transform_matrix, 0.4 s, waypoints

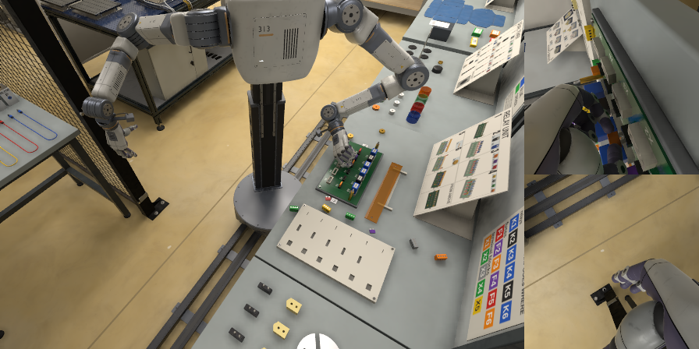R 62 -582 102, -66 24 -71, 67 -24 -71, 96, tips 15 -12 123, 21 106 124, 4 106 125, -13 107 122, -28 104 102. L 289 292 37, 54 67 -50, -78 63 -1, 6, tips 18 -31 107, 19 -61 109, 7 -45 64, -10 -43 57, -22 -42 52. Base. Camera 984 -191 910, -62 9 -78, 17 99 -2
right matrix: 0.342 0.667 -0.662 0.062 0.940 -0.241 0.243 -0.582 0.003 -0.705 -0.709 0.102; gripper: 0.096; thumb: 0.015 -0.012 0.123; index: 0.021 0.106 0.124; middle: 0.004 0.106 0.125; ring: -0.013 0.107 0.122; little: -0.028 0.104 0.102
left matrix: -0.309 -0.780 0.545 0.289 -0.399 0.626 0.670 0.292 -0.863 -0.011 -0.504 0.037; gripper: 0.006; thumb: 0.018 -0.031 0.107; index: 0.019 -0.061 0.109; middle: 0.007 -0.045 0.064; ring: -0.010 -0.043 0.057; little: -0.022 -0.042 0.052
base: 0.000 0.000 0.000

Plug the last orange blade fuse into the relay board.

right matrix: 0.342 0.667 -0.662 0.062 0.940 -0.241 0.243 -0.582 0.003 -0.705 -0.709 0.101
left matrix: -0.309 -0.780 0.544 0.289 -0.400 0.626 0.670 0.291 -0.863 -0.010 -0.505 0.035; gripper: 0.000; thumb: 0.018 -0.036 0.104; index: 0.019 -0.055 0.106
